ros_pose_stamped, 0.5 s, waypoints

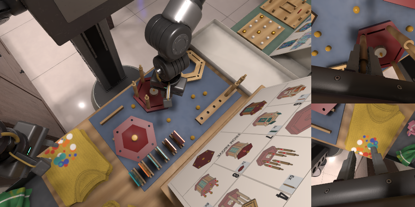R 441 -380 241, 0 0 -100, 57 -82 0, 31. L 499 12 131, 0 0 -100, -86 -50 0, 15. Base. Camera 666 -186 703, -28 23 -93, 67 74 -1
right_pose: {position: {x: 0.4408, y: -0.3796, z: 0.2407}, orientation: {x: -0.954, y: -0.301, z: 0.001, w: 0.000}}
right_gripper: {position: 0.0312}
left_pose: {position: {x: 0.4987, y: 0.0125, z: 0.1308}, orientation: {x: 0.867, y: -0.499, z: -0.001, w: 0.000}}
left_gripper: {position: 0.0147}
base: {forward: 0.0000, left: 0.0000, turn_left: 0.000}

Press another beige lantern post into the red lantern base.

right_pose: {position: {x: 0.4409, y: -0.3794, z: 0.2407}, orientation: {x: -0.954, y: -0.301, z: 0.001, w: 0.000}}
left_pose: {position: {x: 0.4991, y: 0.0123, z: 0.1194}, orientation: {x: 0.867, y: -0.499, z: -0.001, w: 0.000}}
left_gripper: {position: 0.0000}
